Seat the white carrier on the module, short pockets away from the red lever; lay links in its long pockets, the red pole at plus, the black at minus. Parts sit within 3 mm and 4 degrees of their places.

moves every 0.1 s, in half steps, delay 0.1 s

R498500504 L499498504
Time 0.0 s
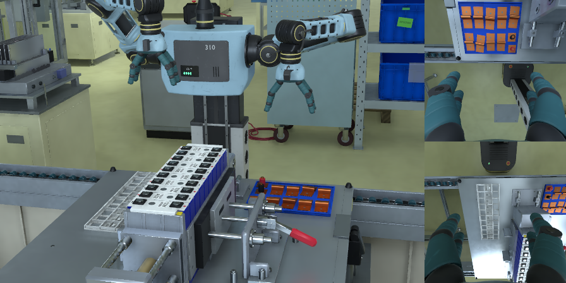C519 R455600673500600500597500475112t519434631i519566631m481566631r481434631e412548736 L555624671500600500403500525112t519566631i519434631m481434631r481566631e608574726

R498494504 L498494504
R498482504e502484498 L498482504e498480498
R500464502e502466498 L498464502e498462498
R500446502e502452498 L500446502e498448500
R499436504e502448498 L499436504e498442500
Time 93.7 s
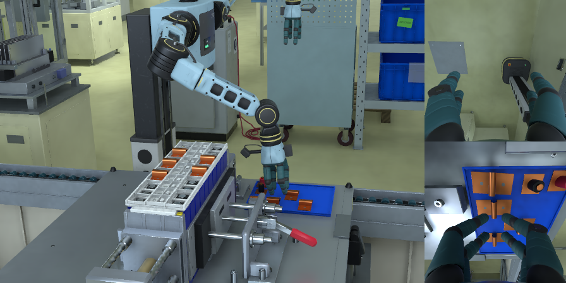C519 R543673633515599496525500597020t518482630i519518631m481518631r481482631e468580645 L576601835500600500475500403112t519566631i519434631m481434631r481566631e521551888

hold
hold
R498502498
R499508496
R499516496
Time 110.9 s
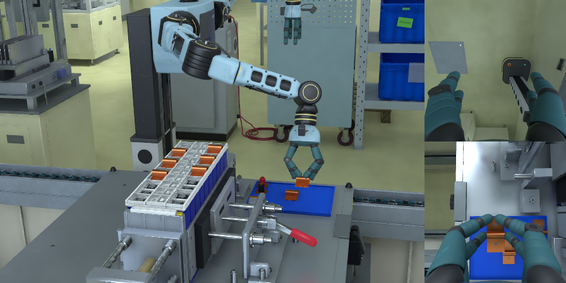C519 R556656620491591461403501524002t518489628i519507627m481524631r481477631e489581648 L576601835500600500475500403112t519566631i519434631m481434631r481566631e521552888

R414436416
R410444414
R410446414
R410446414
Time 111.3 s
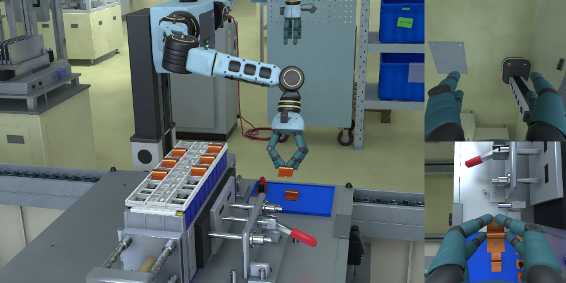C519 R543644606490592461403500525002t518489628i519507627m481524631r481477631e475577645 L576601835500600500475500403112t519566631i519434631m481434631r481566631e521552888

R410446416
R410446414
R410446414
R410448414
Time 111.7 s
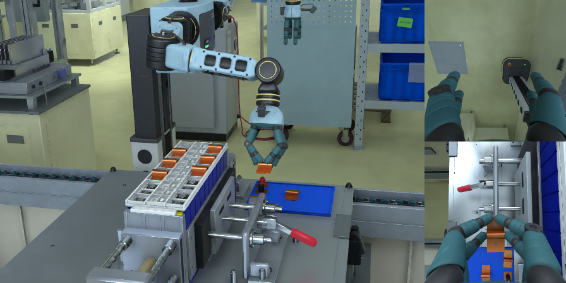C519 R527634591490592461403500525002t518489628i519507627m481524631r481477631e463575644 L576601835500600500475500403112t519566631i519434631m481434631r481566631e521552888

R410448414
R410448416
R408450416
R403456419
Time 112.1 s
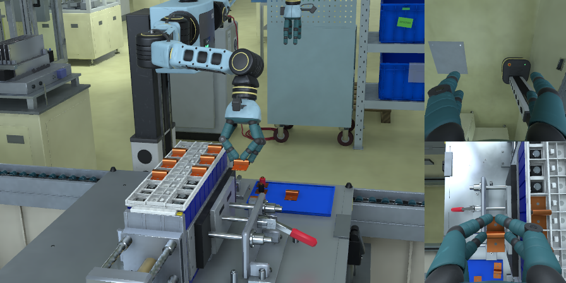C519 R512626575490592461403500525002t518489628i519507627m481524631r481477631e458574645 L576601834500600500475500403112t519566631i519434631m481434631r481566631e521552888

R401466423
R402478431
R407490442
R423504456
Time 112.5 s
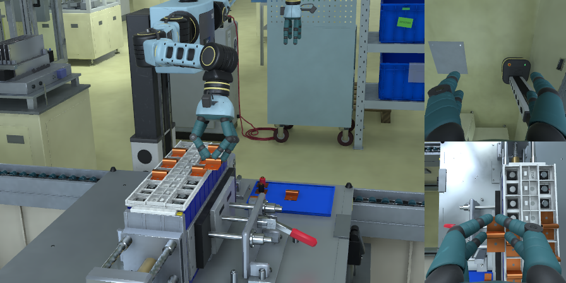C519 R496620561490592462403500525002t518489628i519507627m481524631r481477631e457573645 L576601834500600500475500403112t519566631i519434631m481434631r481566631e521552888

R440516468
R464524481
R481526492
R494518499
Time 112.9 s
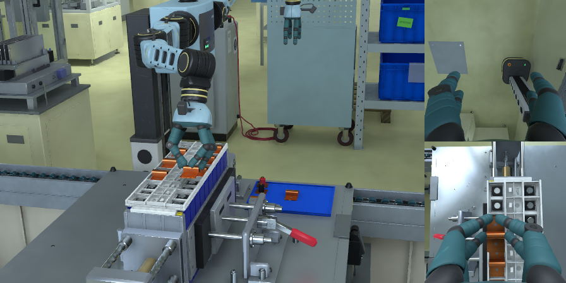C519 R484622554490592461403500525002t518489628i519507627m481524631r481477631e457573645 L576601834500600500475500403112t519566631i519434631m481434631r481566631e522552888

R498508502498500500500
hold
R498498504
hold
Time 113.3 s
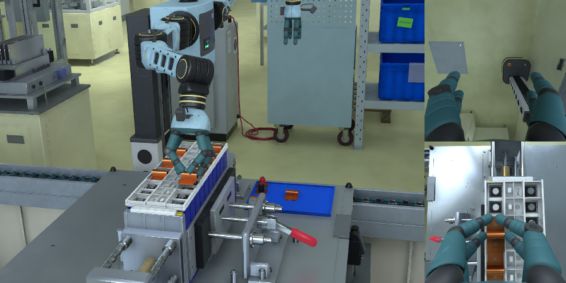C519 R484625554490591461403500525002t518489628i519507627m481524631r481477631e457573645 L576601834500600500475500403112t519566631i519434631m481434631r481566631e522552888

hold
R500500502
R500504500
R500510500
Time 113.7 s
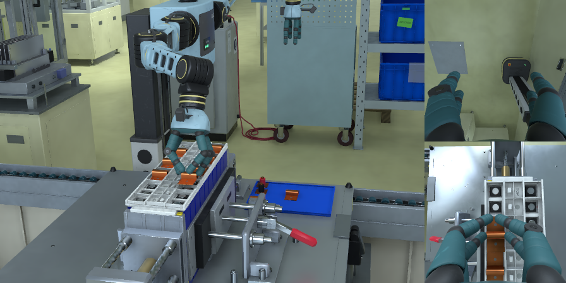C519 R484625554490591461403500525002t518489628i519507627m481524631r481477631e457573645 L576601834500600500475500403112t519566631i519434631m481434631r481566631e522552888

R500514502
R500514502
R500510502
R500506502
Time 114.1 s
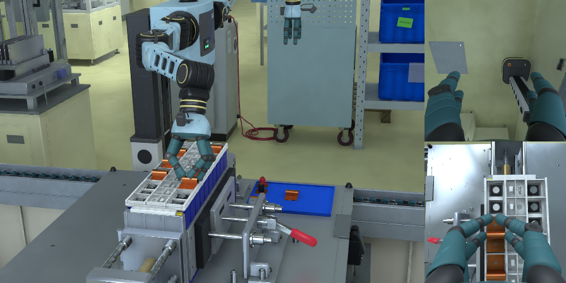C519 R484628553490591461403500525002t518489628i519507627m481524631r481477631e458574645 L576601834500600500475500403112t519566631i519434631m481434631r481566631e522552888

hold
hold
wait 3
R498496504
R497496506
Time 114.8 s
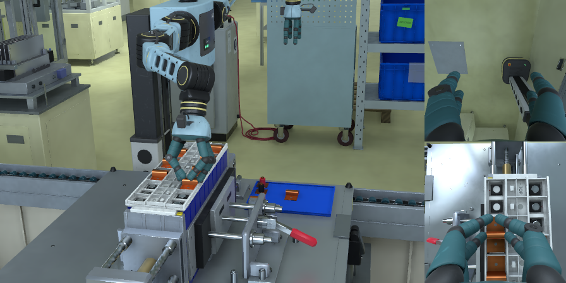C519 R484628553490591461403500525002t518489628i519507627m481524631r481477631e458574645 L576601834500600500475500403112t519566631i519434631m481434631r481566631e522552888

hold
hold
hold
hold
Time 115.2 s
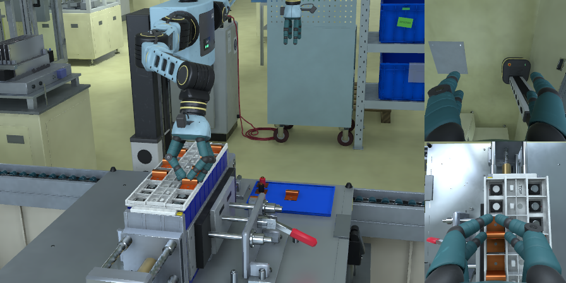C519 R484628554490591461403500525002t518489628i519507627m481524631r481477631e457574645 L576601834500600500475500403112t519566631i519434631m481434631r481566631e522552888

R500496502t500499500i500502501m500487496r500513496
R500494502t500492502i500510503m500494498r500505498
Rt500484503i500519505m500503500r500496500
Rt500483503i500521504m500506500r500493500
Rt500488501i500515502m500506500r500493500
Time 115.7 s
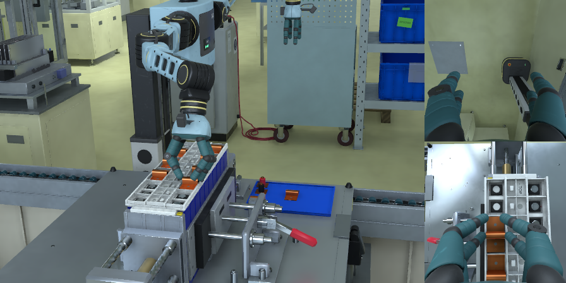C519 R484628554490591461403500525024t518478631i519518630m481526631r481475631e458574645 L576601834500600500475500403112t519566631i519434631m481434631r481566631e522552888

Rr500495500
R498492504m500502500r500498500
R498484504
R503462508
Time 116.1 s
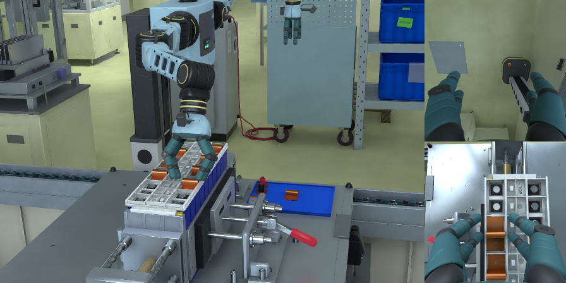C519 R484627554490591461403500525043t518470631i519529631m481530631r481470631e458574645 L576601834500600500475500403112t519566631i519434631m481434631r481566631e522552888

R514444516
R541448542
R568468567
R588488586498500500500
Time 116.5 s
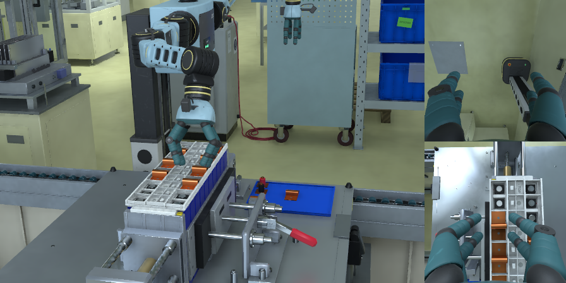C519 R488620558490591460403500525044t518470631i519530631m481530631r481470631e456573645 L576601834500600500475500403112t519566631i519434631m481434631r481566631e522552888

R593502594
R595510597
R590518598500500500500
R588526600
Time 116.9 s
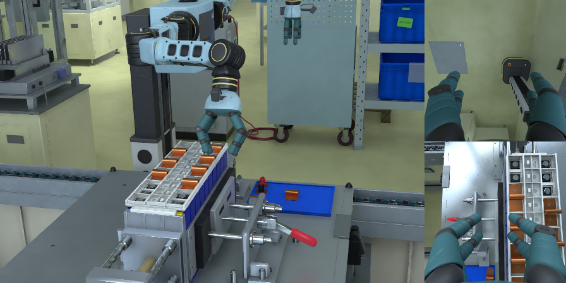C519 R504620573490591459403501525044t518470631i519530631m481530631r481470631e452572646 L576601835500600500475500403112t519566631i519434631m481434631r481566631e522552888

R584536601500500500500
R577546605
R571554606
R567562605500500500500
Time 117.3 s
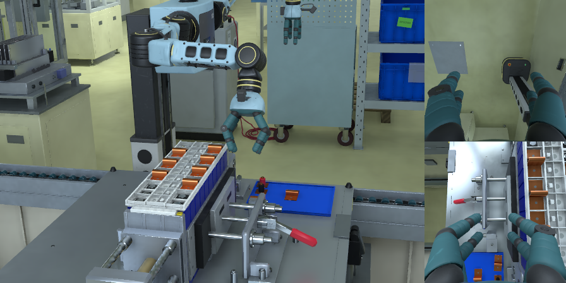C519 R519626590490590458403501525044t518470631i519530631m481530631r481470631e454573646 L576601835500600500475500403112t519566631i519434631m481434631r481566631e522552888

R563566605
R561568605
R561566605
R561566605500500500500e561520496
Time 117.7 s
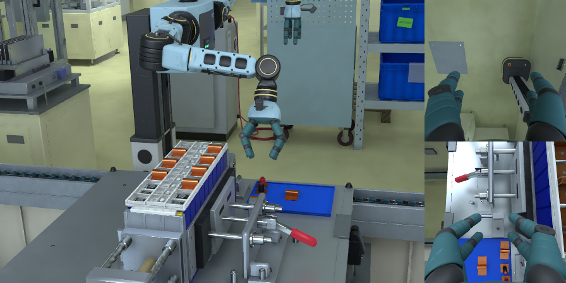C519 R530637608489590457403500525044t518470631i519530631m481530631r481470631e460575645 L576601835500600500475500403112t519566631i519434631m481434631r481566631e521552888

R561566605e571518499
R560564602
R560562600500500500500
R560564600
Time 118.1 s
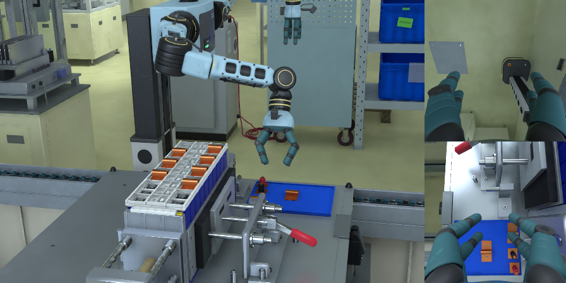C519 R541649626489589457403500525044t518470631i519530631m481530631r481470631e471578645 L576601835500600500475500403112t519566631i519434631m481434631r481566631e521552888

R558566600500500500500
R553564591
R545564576
R531562554500500500500
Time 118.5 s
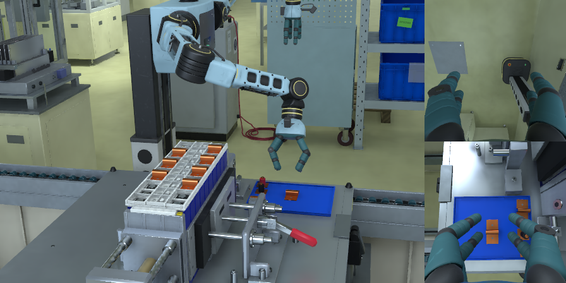C519 R551660642488589456403500525044t518470631i519530631m481530631r481470631e486584648 L576601835500600500475500403112t519566631i519434631m481434631r481566631e521552888

R518560535
R508552517
R501538506
R498522500
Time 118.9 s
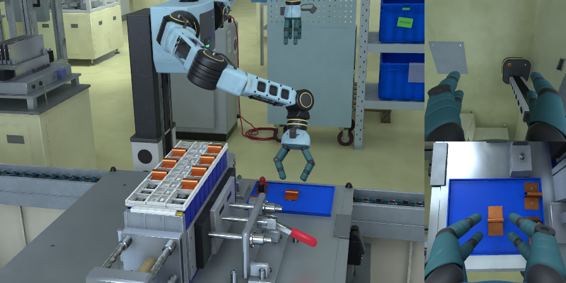C519 R555671648488589456403499526044t518470631i519530631m481530631r481470631e494590652 L576601835500600500475500403112t519566631i519434631m481434631r481566631e521552888

hold
R498502500
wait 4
R498500498
hold
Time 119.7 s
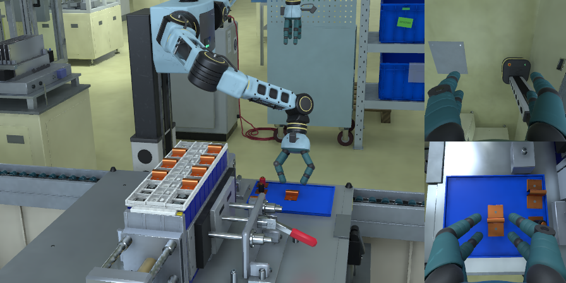C519 R555673648488589456403500525044t518470631i519530631m481530631r481470631e494591652 L576601835500600500475500403112t519566631i519434631m481434631r481566631e521552888

hold
hold
R494498485
R488498470
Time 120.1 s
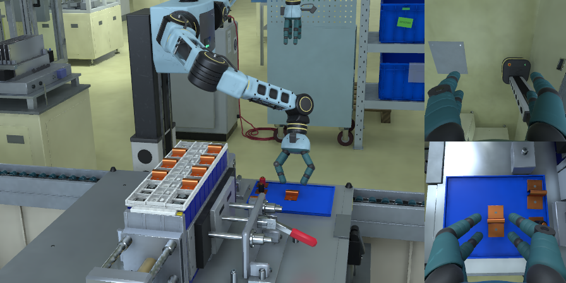C519 R555673648488589456403500525044t518470631i519530631m481530631r481470631e494591652 L576601835500600500475500403112t519566631i519434631m481434631r481566631e521552888

R487498462500498500500
R486500466
R491508479
R495516489
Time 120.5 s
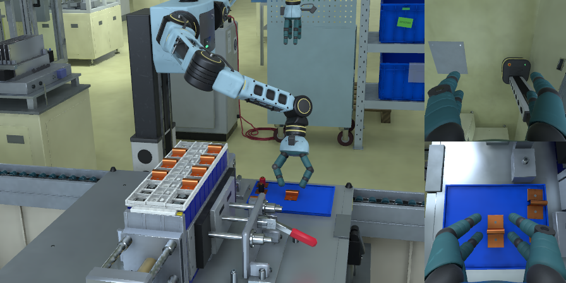C519 R553673642489589456403500524044t518470631i519530631m481530631r481470631e492590651 L576601835500600500475500403112t519566631i519434631m481434631r481566631e521552888

R498520498
R498516500
R498510502
hold
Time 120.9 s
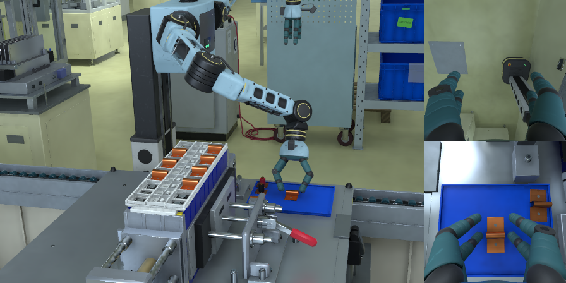C519 R553676641488589456403499524044t518470631i519530631m481530631r481470631e492591651 L576601835500600500475500403112t519566631i519434631m481434631r481566631e521552888

hold
hold
Rt500506500i500494500m500494500r500506500
R500500502t500512500i500488500m500488500r500512500
Rt500512500i500488500m500488500r500512500
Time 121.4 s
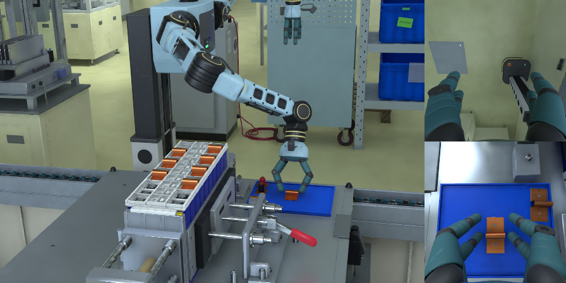C519 R553677641489589456403500524042t518471631i519529631m481529631r481470631e492592651 L576601835500600500475500403112t519566631i519434631m481434631r481566631e521552888

Rt500501499i500497499m500498499r500503499
R498500500t500500499i500496498m500494498r500506498
Rt500502498i500493497m500488496r500512496
Rt500505498i500491497m500487496r500513496
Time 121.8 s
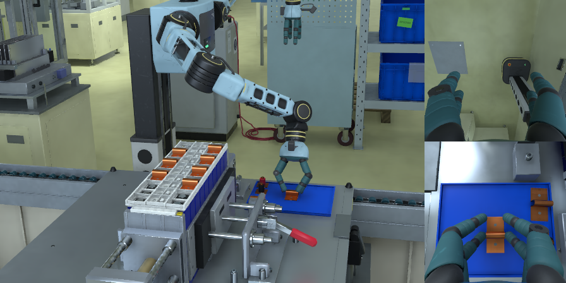C519 R553677642489589456403500524025t518479630i519520631m481525631r481476631e492592652 L576601835500600500475500403112t519566631i519434631m481434631r481566631e521552888

hold
hold
Ri500499499
hold
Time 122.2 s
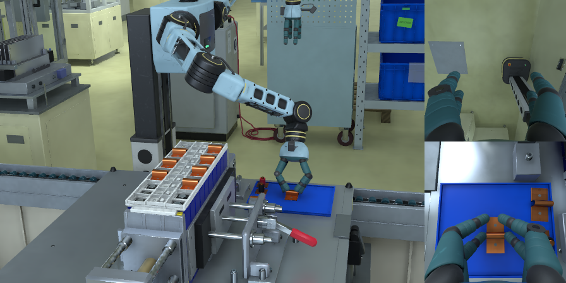C519 R553677641489589456403500524012t518483628i519511627m481524631r481477631e492592652 L576601835500600500475500403112t519566631i519434631m481434631r481566631e521552888

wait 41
R498496500
R498490500
R498482500
R498472502
R498452502
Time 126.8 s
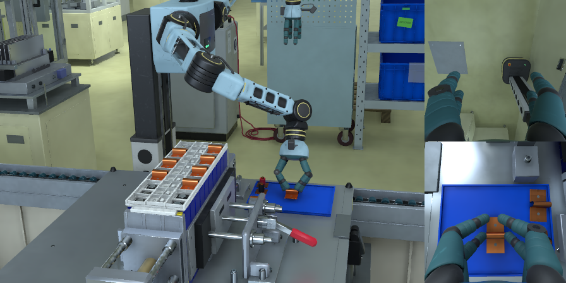C519 R553675641489589456403500524012t518483628i519511627m481524631r481477631e492591651 L576601835500600500475500403112t519566631i519434631m481434631r481566631e521552888

R496430498
R488406486
R476390471
R458392450500500500500
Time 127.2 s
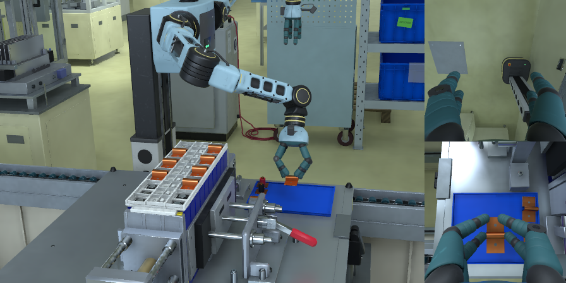C519 R552663640489589456403500524012t518484628i519511627m481524631r481477631e489587649 L577601835500600500475500403112t519566631i519434631m481434631r481566631e521552888

R442404430
R430422415
R423434406
R420442403
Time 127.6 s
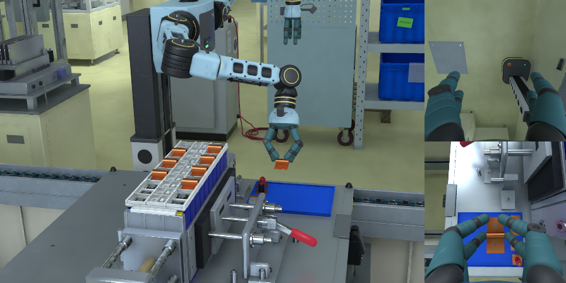C519 R542646628490589456403500524012t518484628i519511627m481524631r481477631e476580645 L576601835500600500475500403112t519566631i519434631m481434631r481566631e521552888

R418446403
R418444403
R418444403
R417442405
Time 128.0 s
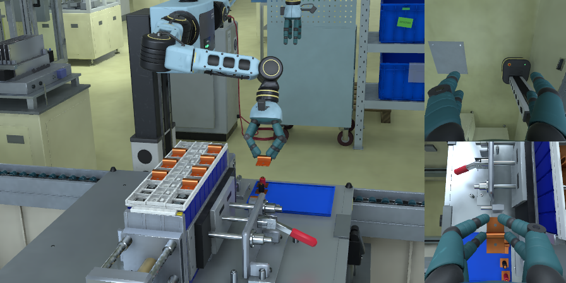C519 R529637611489589456403500524012t518484628i519511627m481524631r481477631e461575645 L576601835500600500476500403112t519566631i519434631m481434631r481566631e521552888

R417442405
R417444405
R417446405e461496509
R413450406e467500508
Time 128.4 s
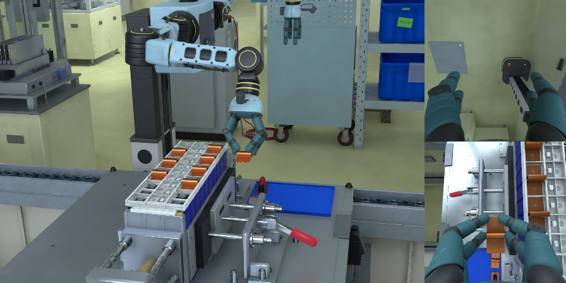C519 R515627593489589456403500524012t518484628i519511627m481524631r481477631e451572646 L576601835500600500475500403112t519566631i519434631m481434631r481566631e521552888

R409456408e471502508
R402464411
R398474414
R391482420
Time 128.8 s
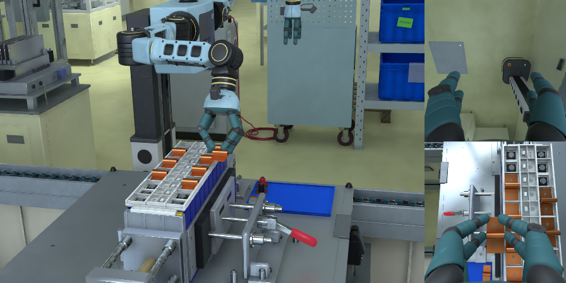C519 R499620577489590457403500524012t518484628i519511627m481524631r481477631e445572648 L576601834500600500475500403112t519566631i519434631m481434631r481566631e521552888

R385490425
R384494427
R384498427
R394498432
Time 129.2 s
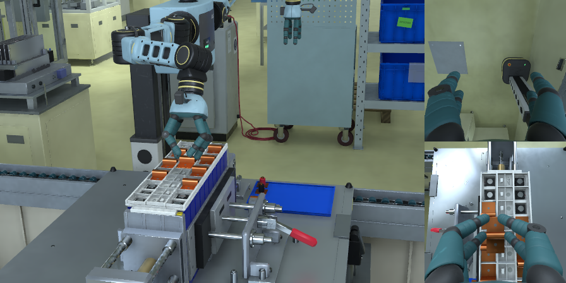C519 R480619563489590457403500524012t518484628i519511627m481524631r481477631e442571649 L576601834500600500475500403112t519566631i519434631m481434631r481566631e521552888

R403500437
R422506450
R438516462
R462522479
